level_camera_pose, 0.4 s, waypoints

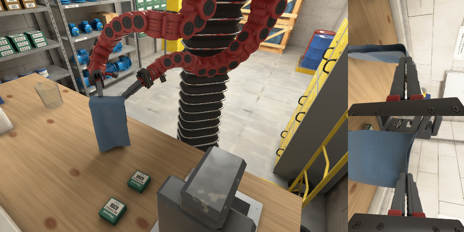R -300 417 660, 34 17 -92, 6 -99 -16, 3. L -193 408 657, -65 34 -68, -23 -94 -25, 3. Camera 1583, 1 62 79, 100 -2 0
R425604415534517408506401484003 L452602414435534432477406475003

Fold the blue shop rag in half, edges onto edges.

R425604415534517408506401484004
